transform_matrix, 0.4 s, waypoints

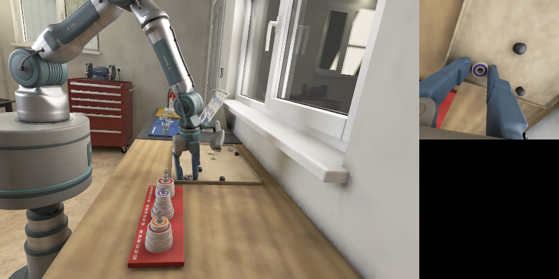R 466 -353 818, 14 -2 -99, 97 -19 14, 37. Base. Camera 116 -991 1156, 51 81 -27, 86 -51 9
matrix: 0.187 0.973 0.136 0.466 0.982 -0.186 -0.022 -0.353 0.004 0.137 -0.991 0.818; gripper: 0.037
base: 0.000 0.000 0.000

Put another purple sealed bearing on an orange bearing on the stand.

matrix: 0.187 0.973 0.137 0.465 0.982 -0.186 -0.021 -0.353 0.005 0.138 -0.990 0.817; gripper: 0.000
base: 0.000 -0.001 0.000
